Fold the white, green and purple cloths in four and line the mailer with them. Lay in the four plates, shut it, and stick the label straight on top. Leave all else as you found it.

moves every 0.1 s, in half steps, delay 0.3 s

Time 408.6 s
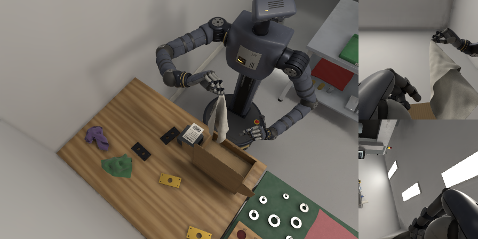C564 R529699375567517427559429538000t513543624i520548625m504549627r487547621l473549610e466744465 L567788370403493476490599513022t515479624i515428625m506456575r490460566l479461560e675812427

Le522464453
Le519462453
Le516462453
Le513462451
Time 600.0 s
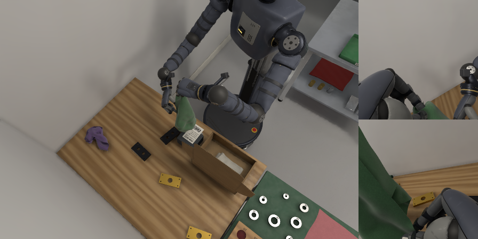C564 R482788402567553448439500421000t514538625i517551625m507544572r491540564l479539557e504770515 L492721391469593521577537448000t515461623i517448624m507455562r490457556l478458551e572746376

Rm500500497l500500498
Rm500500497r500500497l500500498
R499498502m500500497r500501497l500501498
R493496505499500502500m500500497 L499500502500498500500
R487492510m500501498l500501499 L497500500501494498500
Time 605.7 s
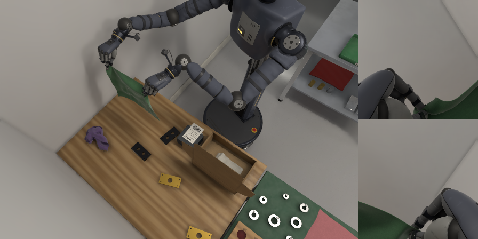C564 R397734437473581448450443435000t514538625i517551626m507545562r490543556l478542551e475739528 L449734397449580468562559552000t515461623i517448624m507455562r490457556l478458551e554747393

hold
hold
hold
hold
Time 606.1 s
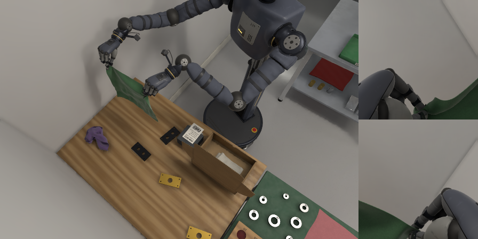C564 R397734437473581448450443435000t514538625i517551626m507545562r490543556l478542551e475739528 L449734397449580468562559552000t515461623i517448624m507455562r490457556l478458551e554747393

hold
hold
hold
hold
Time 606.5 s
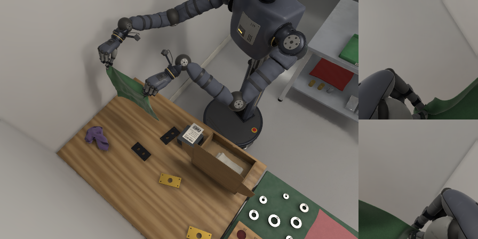C564 R397734437473581448450443435000t514538625i517551626m507545562r490543556l478542551e475739528 L449734397449580468562559552000t515461623i517448624m507455562r490457556l478458551e554747393

hold
hold
hold
R500500500 L500502500
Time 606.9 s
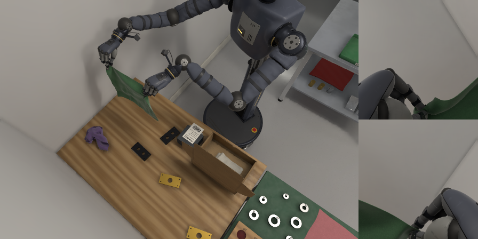C564 R397734437473581448450443435000t514538625i517551626m507545562r490543556l478542551e475739528 L449734397449580468562559552000t515461623i517448624m507455562r490457556l478458551e554747393

R500508500e499506502 L500508500e500506500
R500520500e499518502 L502520501e498518499
R500532500e499532502 L501532498e498532499
R500542500e500542500 L500542500e500542500
R500550500e502546501 L500550500e502546501
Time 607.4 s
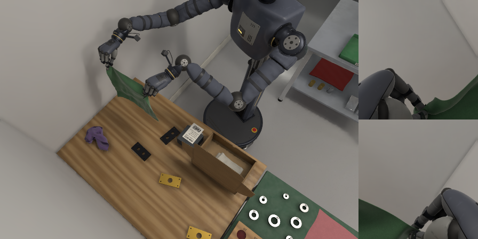C564 R397736437473581448450443435000t514538625i517551626m507545562r490543556l478542551e475741528 L449736397449580468562559552000t515461623i517448624m507455562r490457556l478458551e554748393

R501552498e502546501 L500552500e503546503
R502546501e502544501 L500546500e502544501
R502542501e500542500 L502542501e500542500
R500540500e500542500 L502540501e500540500
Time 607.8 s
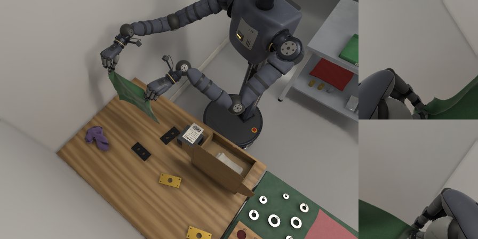C564 R397746437473581448450443435000t514538625i517551626m507545562r490543556l478542551e475751528 L449747397449580468562559552000t515461623i517448624m507455562r490457556l478458551e555758393

R500542500e500540500 L501542498e500540500
R501538498e500540500 L501538498e500540500
R501540498e500540500 L500540500e499540502
R500536500e500540500 L500536500e497538500
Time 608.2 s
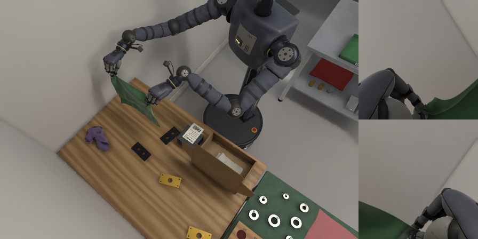C564 R397755437473581448450442435000t514538625i517551626m507545562r490543556l478542551e475760528 L449756397449580468562559552000t515461623i517448624m507455562r490457556l478458551e555767393

R502540501e500542500 L500540500e500540500
R502542501e500542500 L500540500e500540500
R500540500e500540500 L502540501e500540500
R500536500e498538499 L502538501e500540500
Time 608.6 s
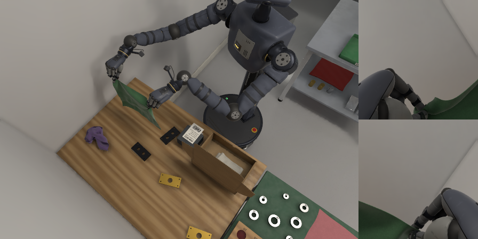C564 R397764437473581448450442435000t514538625i517551626m507545562r490543556l478542551e475769528 L449764397449580468562559552000t515461623i517448624m507455562r490457556l478458551e555776393

R501538498e500540500 L500538500e500540500
R501540498e500540500 L500540500e500540500
R500536500e498538499 L500536500e498538499
R500526500e496534499 L501526498e496534499
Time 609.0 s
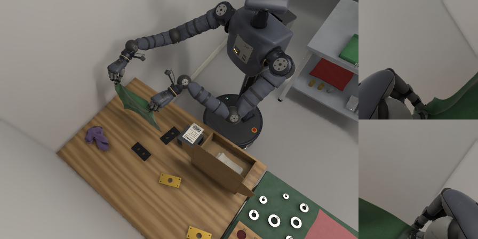C564 R397773437473581448450443435000t514538625i517551626m507545562r490543556l478542551e475777528 L449773397449580468562559552000t515461623i517448624m507455562r490457556l478458551e555785393

R500514500e497520500 L501514498
hold
L502498501
hold
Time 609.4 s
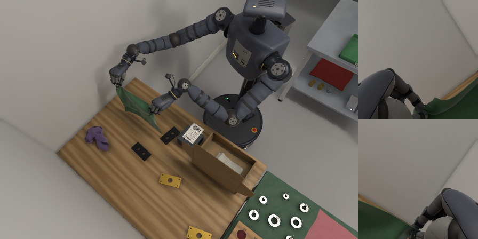C564 R397779437474582448450443435000t514538625i517551626m507545562r490543556l478542551e475784528 L449779396450580468562559552000t515461623i517448624m507455562r490457556l478458551e554792393

hold
hold
R500500500
hold
hold
